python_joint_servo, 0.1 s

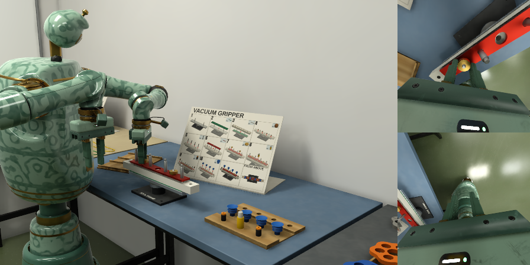R joints 101 87 -82 141 -121 121 -127, 290 -337 230, 0 0 -100, -65 -76 0, 28. L joints 81 27 -87 125 116 -116 -47, 333 68 117, -1 0 -100, -3 -100 0, 29. Torso joints 355. Base. Camera 689 -1479 586, -9 97 -23, 100 9 -1
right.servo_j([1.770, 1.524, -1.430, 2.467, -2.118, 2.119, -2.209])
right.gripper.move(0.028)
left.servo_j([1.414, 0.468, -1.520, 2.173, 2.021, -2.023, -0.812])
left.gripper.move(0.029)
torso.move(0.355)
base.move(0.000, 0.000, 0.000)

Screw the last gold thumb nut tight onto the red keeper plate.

left.servo_j([1.370, 0.465, -1.478, 2.172, 2.035, -2.088, -1.196])
left.gripper.move(0.000)
